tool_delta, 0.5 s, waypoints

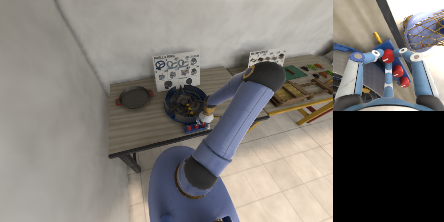R 266 757 435, 9 100 0, -69 6 -72, 24, tips 0 -20 145, 17 10 146, -17 10 146. Base. Camera 809, 0 81 59, 100 0 0

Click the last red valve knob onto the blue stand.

R499501502500500500505t500497499i502501500m497501500 B500500500
